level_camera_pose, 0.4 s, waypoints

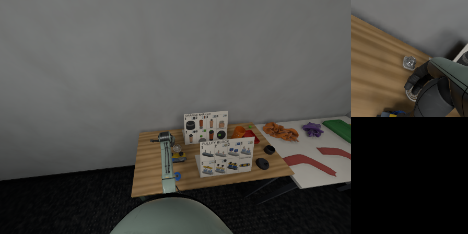R -61 845 519, -1 98 -20, 19 20 96, 52, tips 20 20 149, 31 91 150, 8 92 149, -14 48 79. Base. Head -5 43. Camera 976, 0 69 73, 100 0 0
R485711380499598480519520596052t500500500i500500500m500500500r500500500 B500500500 E500500

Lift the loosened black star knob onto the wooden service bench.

R488711375497599489565511576043t500504500i500497499m500497500
